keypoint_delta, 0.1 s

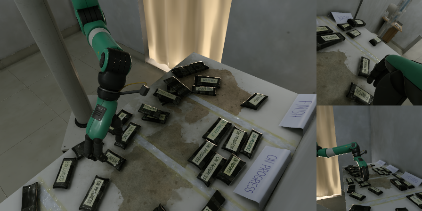R -189 585 381, 0 100 0, -55 0 -84, 57, tips 21 20 153, 30 97 154, 6 98 154. Camera 654, -5 73 68, 100 6 0

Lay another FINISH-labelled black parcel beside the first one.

R517520481497499497503499505t500501500i500500500m500499500
